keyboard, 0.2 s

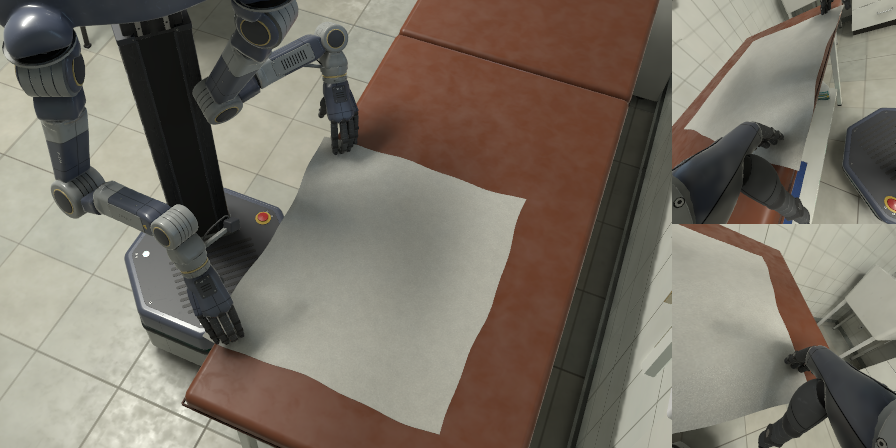R -223 1355 729, 7 99 14, 46 9 -88, 96, tips 15 -12 123, 21 106 124, 4 106 125, -13 107 122, -28 105 102. L -11 1355 1231, -14 99 4, -35 -9 93, 96, tips 15 12 123, 21 -106 124, 4 -106 125, -13 -107 122, -28 -104 102. Camera 2073, 0 82 57, 100 0 0

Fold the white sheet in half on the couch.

R> a2 r4 s1 k2 x16 thumb 0 16 1 index 0 -15 1 middle 2 -10 -1 ring 0 -11 0 little 1 -8 4 L> d3 r5 w8 k2 e1 l1 x8 thumb 0 -10 1 index 0 10 1 middle -1 8 -1 ring 0 11 0 little 0 8 4
